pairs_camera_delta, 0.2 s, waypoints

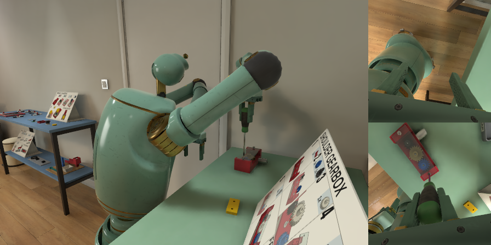R 248 -15 821, 3 97 23, 55 17 -82, 29. L 45 158 974, 1 97 23, 82 12 -56, 75. Base. Camera 399, -2 -98 -22

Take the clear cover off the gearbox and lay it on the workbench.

R: position x=-1 y=-2 z=-1 rotation rx=+0.5 ry=+26.7 rz=+6.1 grip=-9 | L: position x=+0 y=+0 z=+0 | base forward=+0 left=+0 turn_left=+0.0
